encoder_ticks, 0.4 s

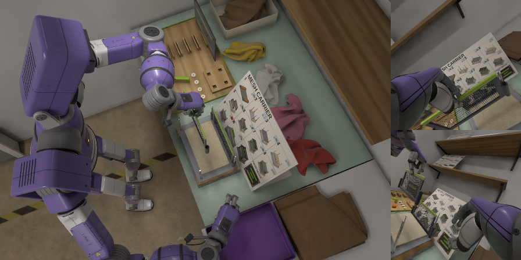R joints 43 52 -25 76 120 -58 -62, 517 -260 235, 14 53 -84, 60 63 50, 34, tips 15 23 124, 24 71 125, 6 71 125, -10 40 66. L joints 81 30 -69 126 36 -115 91, 433 65 317, 3 1 -100, -96 -28 -4, 0, tips 15 -40 124, 24 -54 125, 6 -54 125, -10 -42 56. Torso joints 504. Base. Camera 454 -413 1414, -2 35 -94, 100 -8 -5
2535,2640,1768,2916,3418,1383,1342,34,15,23,124,24,71,125,6,71,125,-10,40,66,2974,2384,1262,3485,2457,737,3084,0,15,-40,124,24,-54,125,6,-54,125,-10,-42,56,504,0,0,2048

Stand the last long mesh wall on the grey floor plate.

2536,2642,1769,2921,3418,1385,1345,34,15,22,124,24,71,125,6,71,125,-10,40,66,3133,2261,1070,3470,2562,740,3318,0,21,-81,99,19,-34,114,4,-33,112,-10,-41,57,503,0,0,2048
